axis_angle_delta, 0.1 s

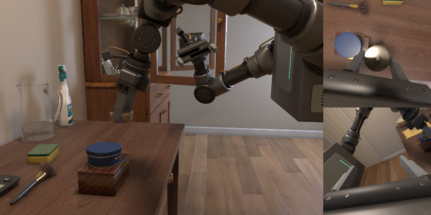R 393 -64 1066, -24 95 -19, 91 15 -39, 110. L 590 198 927, 35 -3 -94, -8 -100 1, 62. Camera 357 969 1097, 15 -97 -19, -99 -16 -1

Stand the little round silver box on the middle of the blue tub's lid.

right position: 0.0 0.0 0.0
left position: 1.1 5.3 -0.3; rotation: 0.11 0.02 0.99 4.8; gripper: 5.5
